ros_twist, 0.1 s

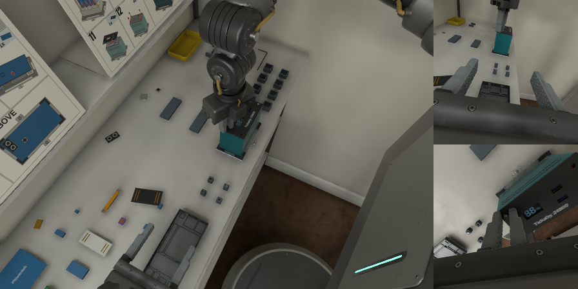R 445 -169 964, 0 0 -100, -33 -94 0, 12. L 381 135 983, 12 -98 -14, -99 -12 0, 84. Base. Camera 239 205 1585, 27 -43 -86, -83 -56 2

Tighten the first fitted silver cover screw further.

right_twist: {linear: {x: 0.000, y: 0.000, z: 0.000}, angular: {x: 0.00, y: 0.00, z: 0.00}}
right_gripper: {position: 0.000}
left_twist: {linear: {x: 0.000, y: 0.000, z: 0.000}, angular: {x: 0.00, y: 0.00, z: 0.00}}
left_gripper: {position: 0.084}
cmd_vel: {linear: {x: 0.000, y: 0.000}, angular: {z: 0.00}}
